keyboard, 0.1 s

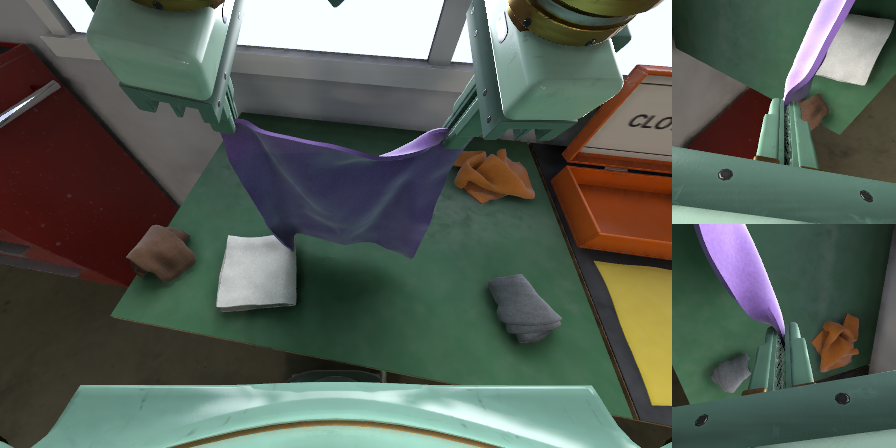R 124 160 215, 0 94 34, 1 -34 94, 4. L -109 142 216, -22 91 34, -8 33 -94, 3. Base. Head 0 57. Camera 1279, 0 84 54, 100 0 0

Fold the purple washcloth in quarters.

R> x3 L> x1
